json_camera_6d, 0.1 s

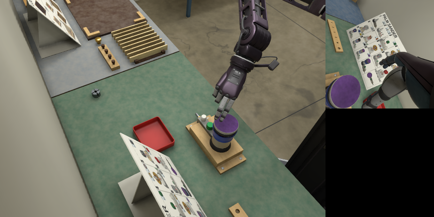R 179 -6 796, -16 64 75, -46 63 -63, 81, tips 13 -11 103, 20 89 104, 5 89 105, -8 34 56, -18 33 50. Base. Camera 861, 0 -63 -78
{"arm": {"position": [0.179, -0.006, 0.796], "rotation": [0.873, 0.449, -0.190, -0.459, 0.626, -0.630], "gripper": 0.081, "thumb": [0.013, -0.011, 0.103], "index": [0.020, 0.089, 0.104], "middle": [0.005, 0.089, 0.105], "ring": [-0.008, 0.034, 0.056], "little": [-0.018, 0.033, 0.050]}, "base": [0.000, 0.000, 0.000]}

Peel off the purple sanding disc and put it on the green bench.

{"arm": {"position": [0.195, -0.006, 0.807], "rotation": [0.825, 0.451, -0.340, -0.564, 0.632, -0.531], "gripper": 0.081, "thumb": [0.013, -0.010, 0.103], "index": [0.020, 0.089, 0.104], "middle": [0.005, 0.089, 0.105], "ring": [-0.008, 0.034, 0.055], "little": [-0.017, 0.033, 0.050]}, "base": [0.000, 0.000, 0.000]}
